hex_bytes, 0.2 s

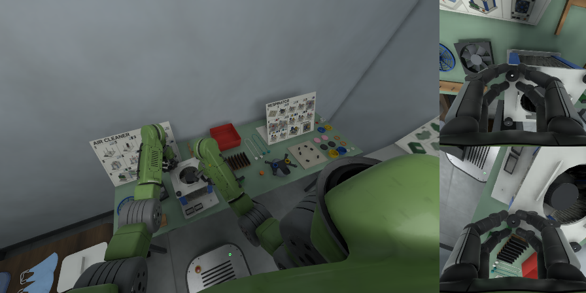R -51 705 346, 0 100 0, -81 0 59, 11, tips 18 -14 146, 18 12 146, -18 13 146, -18 -12 146. L -267 704 420, 1 100 0, 88 -1 48, 12, tips 19 15 146, 18 -13 146, -18 -13 146, -18 13 146. Base. Head -21 52. Camera 884, 0 79 62, 100 0 0

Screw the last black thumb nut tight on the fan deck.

7F87FC7E57F47E929ED508008008008008188028008008008008008008048037DC7FA80929CD64800800800800800800800800800800800800800800800800800
